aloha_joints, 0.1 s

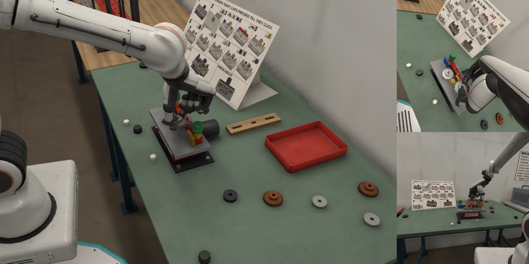R joints -5 -6 122 14 55 -66, 487 131 124, -16 -3 -99, 73 67 -14, 6, tips 25 47 155, 25 84 156, 9 65 89, -15 61 80, -32 60 72. Torso joints 392. Base. Camera 358 -676 755, 17 75 -64, 98 -22 0
[-0.089, -0.113, 2.124, 0.239, 0.958, -1.154, 0.04, 0.025, 0.047, 0.155, 0.025, 0.084, 0.156, 0.009, 0.065, 0.089, -0.015, 0.061, 0.080, -0.032, 0.060, 0.072, 0.392, 0.000, 0.000, 0.000]

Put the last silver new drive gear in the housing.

[-0.086, -0.113, 2.129, 0.250, 0.952, -1.148, 0.00, 0.027, 0.065, 0.146, 0.028, 0.067, 0.147, 0.009, 0.065, 0.089, -0.015, 0.061, 0.080, -0.031, 0.060, 0.072, 0.392, 0.000, 0.000, 0.000]
